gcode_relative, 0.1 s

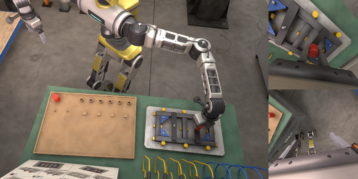R 343 -213 226, 0 0 -100, 0 -100 0, 110. L 112 696 92, 0 0 -100, -86 50 0, 30. Base. Camera 639 666 1032, -42 -31 -85, -66 75 6

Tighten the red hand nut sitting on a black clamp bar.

T2 G91 G1 X0.0 Y0.0 Z0.0 A0.1 B-0.2 C-0.1 S45.4
